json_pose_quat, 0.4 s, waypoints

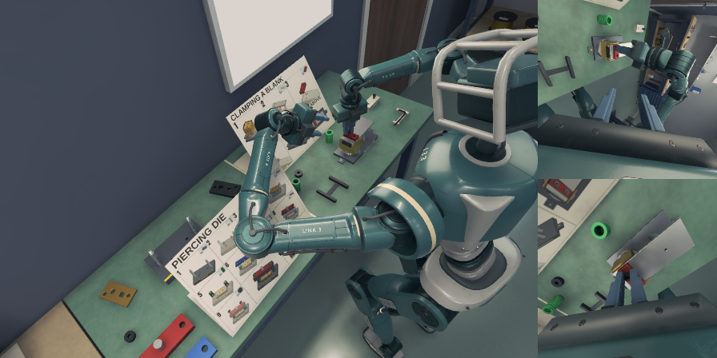R 484 -53 931, -1 -1 -100, -23 -97 1, 12. L 421 128 1107, 1 -82 -57, 0 -57 82, 41. Base. Camera -170 618 1814, 57 -28 -77, -56 -82 -12
{"right": {"position": [0.484, -0.053, 0.931], "rotation": [0.006, 0.993, -0.117, -0.002], "gripper": 0.012}, "left": {"position": [0.421, 0.128, 1.107], "rotation": [0.462, 0.887, 0.003, 0.003], "gripper": 0.041}, "base": [0.000, 0.000, 0.000]}

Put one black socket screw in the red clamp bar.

{"right": {"position": [0.485, -0.052, 0.929], "rotation": [0.006, 0.830, -0.558, -0.002], "gripper": 0.000}}
